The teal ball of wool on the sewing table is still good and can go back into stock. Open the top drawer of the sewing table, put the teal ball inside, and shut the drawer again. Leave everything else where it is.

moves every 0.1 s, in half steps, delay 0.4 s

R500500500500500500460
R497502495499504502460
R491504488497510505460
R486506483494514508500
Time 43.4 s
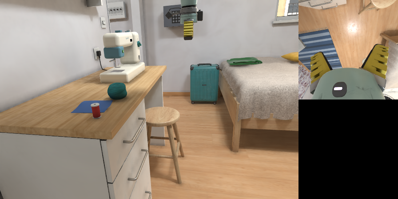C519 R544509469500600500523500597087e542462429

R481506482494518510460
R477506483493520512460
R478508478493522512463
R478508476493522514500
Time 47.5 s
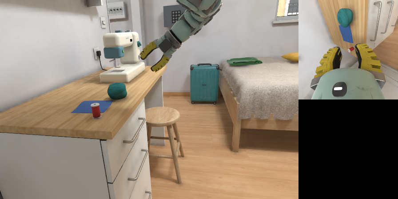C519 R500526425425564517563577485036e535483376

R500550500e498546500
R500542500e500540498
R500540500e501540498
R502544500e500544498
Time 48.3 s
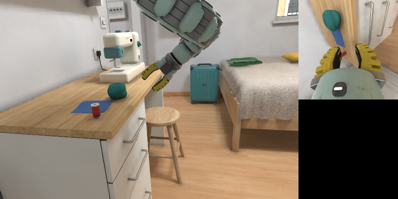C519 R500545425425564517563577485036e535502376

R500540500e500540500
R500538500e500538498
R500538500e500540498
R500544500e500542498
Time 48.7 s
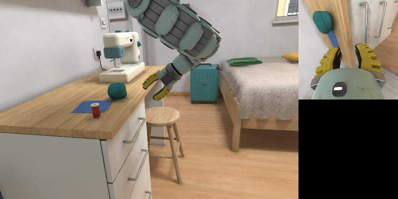C519 R500553425425564517563577485036e535508376

R500542500e500542500
R500540500e500540500
R500538502e500538498
R500542500e500540498
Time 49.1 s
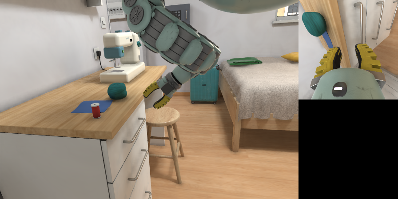C519 R500561425425564517563577485036e534517376

R500540500e500540498
R500542500e501540498
R500540500e501542498
R500536500e501540498
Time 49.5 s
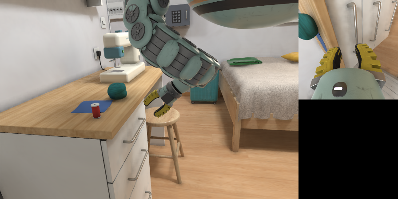C519 R500570425425564517563577485036e534527376

R500526500e501530498
R500514500
hold
hold
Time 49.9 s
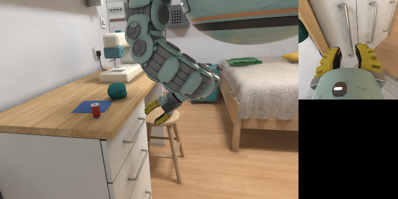C519 R500578425425564517563577485036e535536376

hold
hold
hold
hold
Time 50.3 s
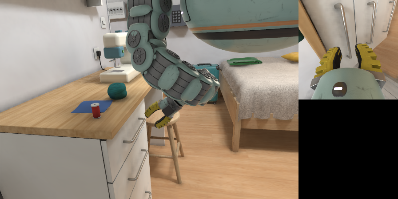C519 R500580425425564517563577485036e535538376

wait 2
R494506501500500500486
R488512503
R483516506
R481516507
R479518505
R476520504
R476524504502502500500
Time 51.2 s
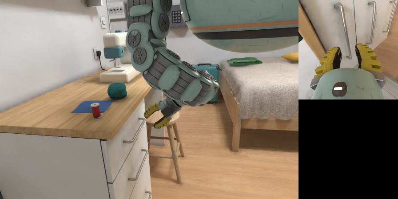C519 R499582425425564517562577485036e534539377

R474524504
R472524503
R472520504
R477518506
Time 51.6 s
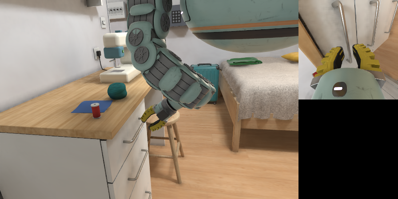C519 R494586426425564517563577485024e532542378

R481518507
R485516506
R487514505
hold
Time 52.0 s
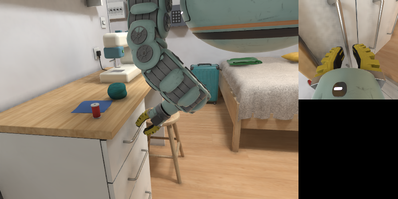C519 R489590427425564518562577485024e529545379

hold
hold
hold
R500500500500500500476
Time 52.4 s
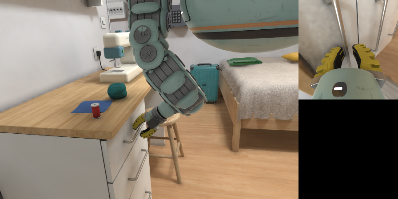C519 R485594428425564518562577486024e527547380

hold
hold
hold
hold
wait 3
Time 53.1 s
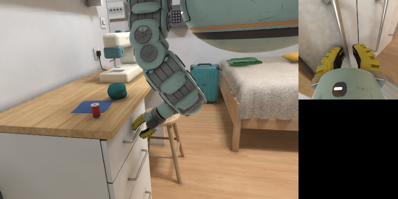C519 R485594428425564518562577486023e527547380

hold
hold
hold
R508502498
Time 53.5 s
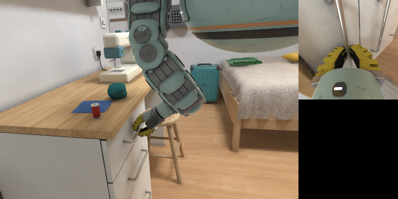C519 R484593428425564518562577486006e527547380

hold
hold
R514500497
R518500496
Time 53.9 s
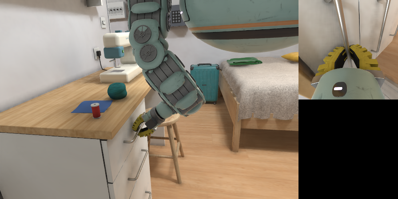C519 R484593429425564518562577486004e527548380

R521500495
R523500494
R525500492
R525498492
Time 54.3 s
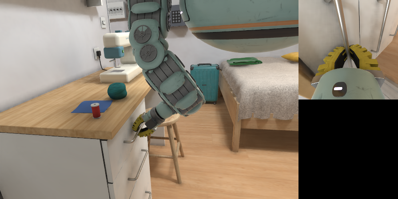C519 R485593428425564518562577486004e527547380

R525498492
R523498494
R523498494
R525498494
